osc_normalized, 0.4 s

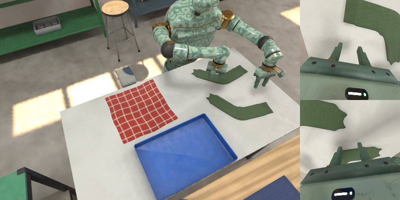R 518 1 104, 0 2 -100, -55 -83 -2, 46. L 642 257 97, 21 -1 -98, -1 -100 1, 46. Base. Camera 1179 -546 992, -56 11 -82, 24 97 -4

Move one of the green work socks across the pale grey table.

[0.348, -0.124, -0.160, 0.009, -0.018, -0.489, 0.16, 0.531, 0.070, -0.106, -0.010, -0.168, -0.021, 0.16, 0.000, 0.000, 0.000]
